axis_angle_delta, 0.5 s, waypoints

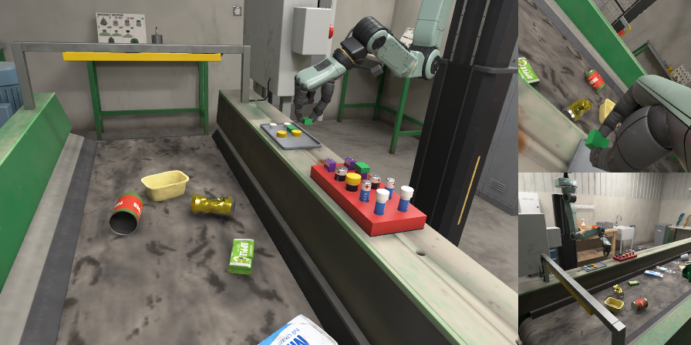R 557 131 308, 7 -23 -97, 100 0 7, 8, tips 19 36 148, 21 73 150, 8 54 76, -13 52 67. Base. Camera 997 1055 590, -29 -86 -41, -95 30 5

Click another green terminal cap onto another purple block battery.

position: -1.8 10.1 0.9; rotation: 0.62 -0.71 -0.34 2.4; gripper: 0.0; thumb: 0.1 1.4 -0.4; index: 0.2 -1.4 -0.5; ring: 0.0 0.0 0.0
base: 0.0 0.0 0.0
